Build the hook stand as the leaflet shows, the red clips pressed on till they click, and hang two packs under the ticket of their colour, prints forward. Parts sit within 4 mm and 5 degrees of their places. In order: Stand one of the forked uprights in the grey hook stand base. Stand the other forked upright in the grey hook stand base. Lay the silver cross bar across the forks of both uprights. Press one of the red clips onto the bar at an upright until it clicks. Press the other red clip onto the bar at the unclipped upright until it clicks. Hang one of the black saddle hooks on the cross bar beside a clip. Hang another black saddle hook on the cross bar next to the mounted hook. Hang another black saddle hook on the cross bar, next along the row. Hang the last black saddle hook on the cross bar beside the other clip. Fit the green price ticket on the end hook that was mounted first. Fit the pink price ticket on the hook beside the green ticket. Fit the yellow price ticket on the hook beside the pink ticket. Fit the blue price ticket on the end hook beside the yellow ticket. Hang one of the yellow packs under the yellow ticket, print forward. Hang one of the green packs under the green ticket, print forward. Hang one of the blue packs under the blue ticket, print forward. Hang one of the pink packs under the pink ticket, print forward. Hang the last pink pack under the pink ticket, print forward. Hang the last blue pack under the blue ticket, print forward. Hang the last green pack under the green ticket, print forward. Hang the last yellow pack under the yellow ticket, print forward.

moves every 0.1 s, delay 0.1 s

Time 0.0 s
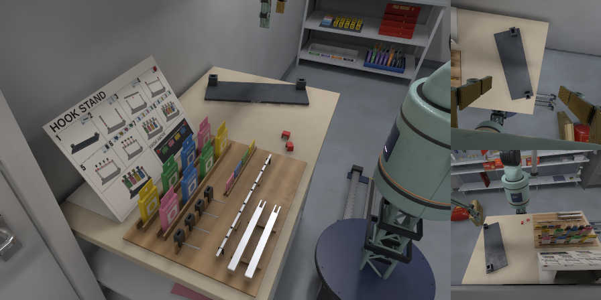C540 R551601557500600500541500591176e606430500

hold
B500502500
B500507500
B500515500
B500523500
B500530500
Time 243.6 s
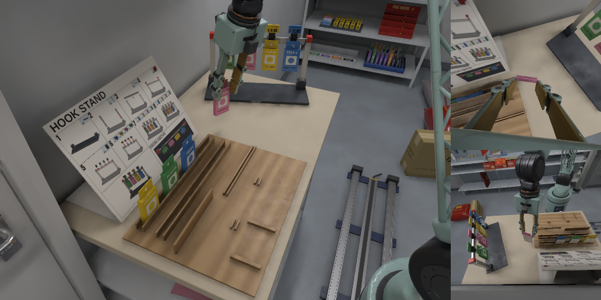C540 R509628481484597519582502558057e573480382

R520491548502527498500
R520492548502527498500
R519493548502526498500
R519494548502525499500
R518494548503521499500
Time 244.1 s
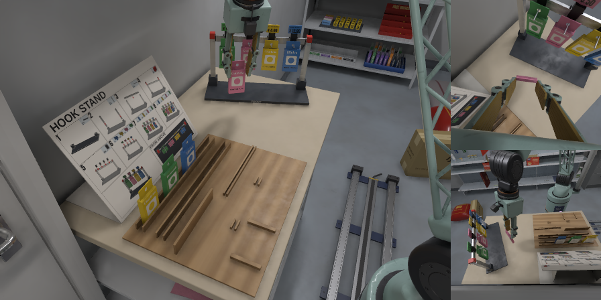C540 R521623509497597523600501508057e571487396

R517495548503516499500
R513497544502510499500
R510498538
R506500528
R503500518
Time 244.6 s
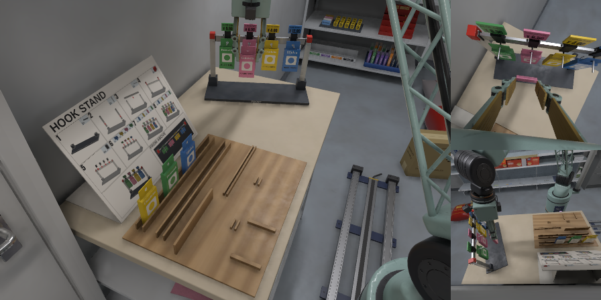C540 R528621529502597523600500492057e571496410

R500500510
R500501505
R500501502
R500500500501500500500
hold
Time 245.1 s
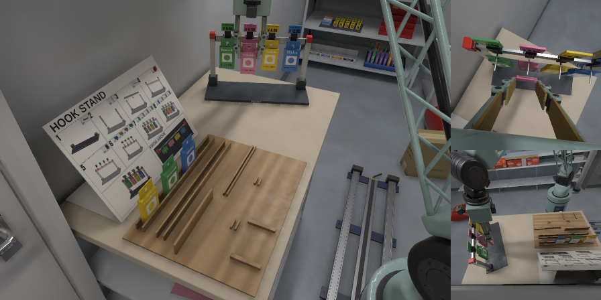C540 R528621533502597526600500492057e571497411

hold
hold
R499500504
R500500508
R500501512
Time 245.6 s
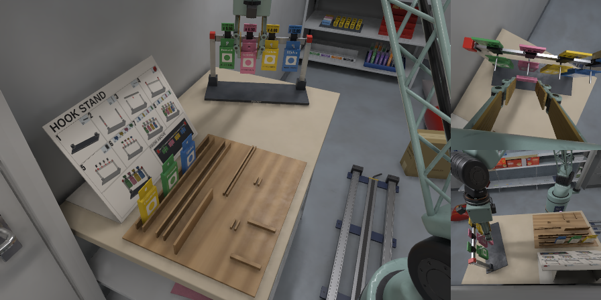C540 R528621535502597526600500492057e570497412

R501501514
R501501512
R501502509
hold
hold
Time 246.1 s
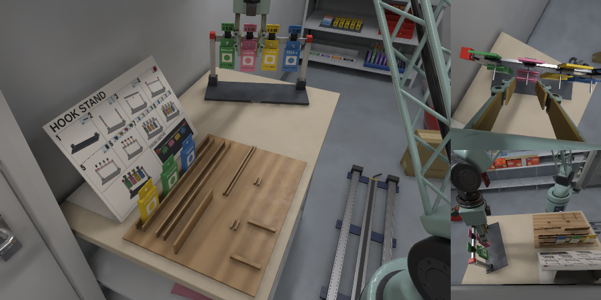C540 R529622540502597525600500492057e570501416

hold
R500500500
R500501500500500500514
R500500500500500500510
hold
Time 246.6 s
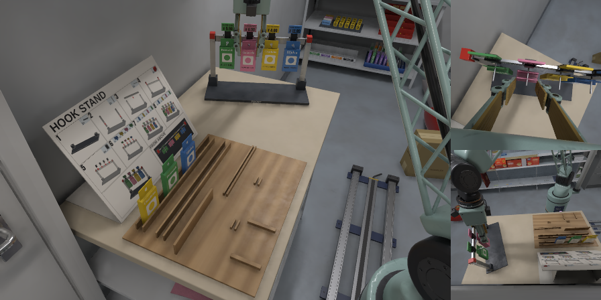C540 R529622540502597526600500492066e570500416

hold
hold
R500497495
R499493490
R498491485
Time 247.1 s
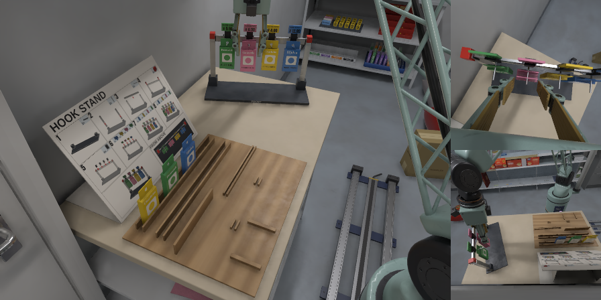C540 R528620537502596526600500493067e570499414

R497493482
R494495473499499500500
R490496464499497500506
R487498456499492500500
R486498451499488500500
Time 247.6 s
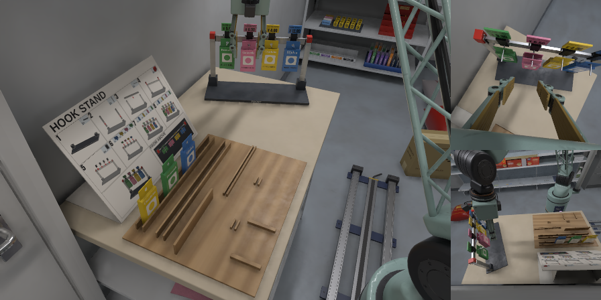C540 R524618522500596527600500498068e571490401

R485499449499484500500
R484500449499482500500
R484501449498481500500
R484502449497481500500
R483504450497481500500
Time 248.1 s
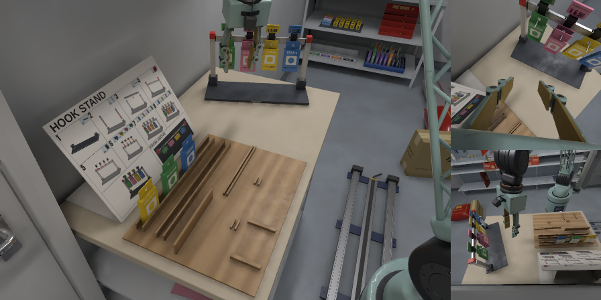C540 R515619492492596526594499534073e574480382

R482505451498481500500
R481506451498481500500
R481507451497481500500
R480508451497480501500
R480508451497480501500
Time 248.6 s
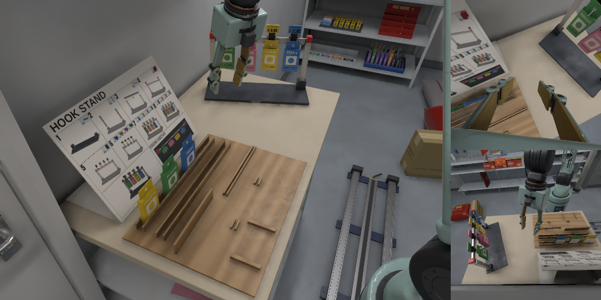C540 R505622468485596522579498562073e575475369

R480507451498481501500
R480507451498481500500
R481508451498481500500
R480508451497481501500
R481508452497484501500
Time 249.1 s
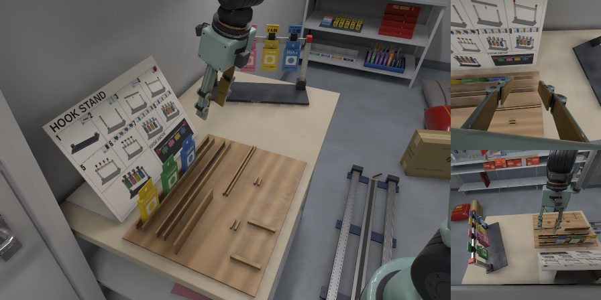C540 R495626441479596516553498585073e575472359

R481509454497487501500
R484508462498492501500
R489507473498496500500
R493507484
R496508493
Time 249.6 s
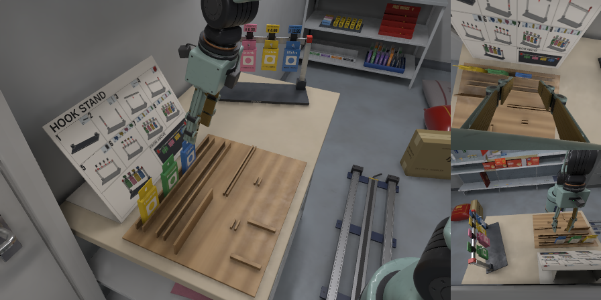C540 R488630424477597513542498591073e573471353

R499506498
R500504500
hold
hold
hold
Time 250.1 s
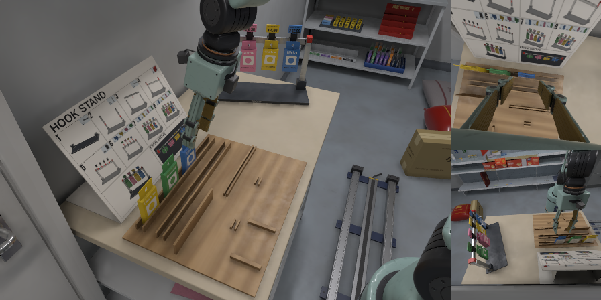C540 R487632423477597511542500591073e572471355

R499504500
R497509501
R496516502
R495520502
R495522503
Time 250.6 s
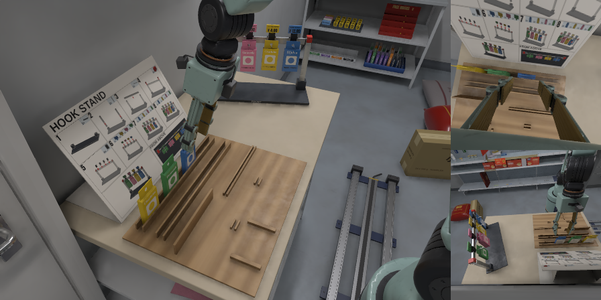C540 R486640424477597511542500591073e567473358

R495521503
R496517502
R497511501
R499505500
hold
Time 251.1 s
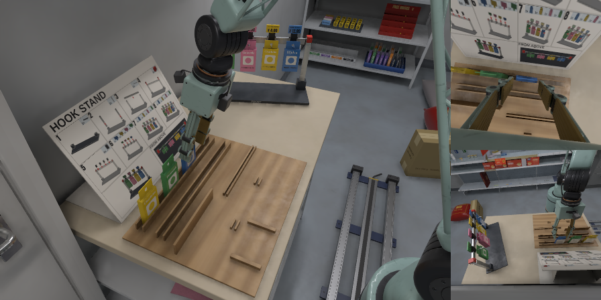C540 R484646425477597511542500591073e562476363

hold
R501499500500500501478
hold
R500500500
hold
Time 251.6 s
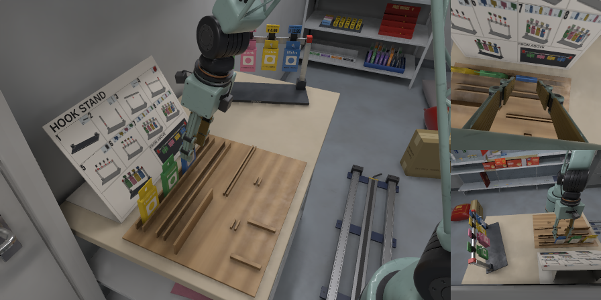C540 R484646425476596511542500591058e562476363

hold
hold
hold
R500501500500500500490
hold
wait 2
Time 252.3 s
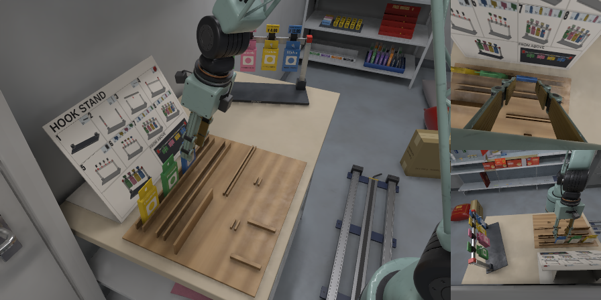C540 R484646425476596511542500591057e562476363

hold
R500494500
R500487500
R500479500
R501477502
R508481509
R516489518
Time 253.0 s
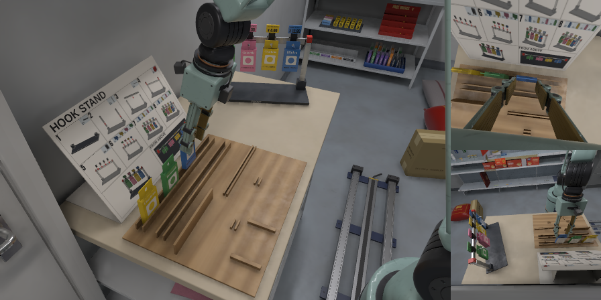C540 R485636426476596511542500591057e568473359

R525493528499502500500
R532492535500506499500
R536492540501511499500
R537493541501514499500
R538493541502516498500
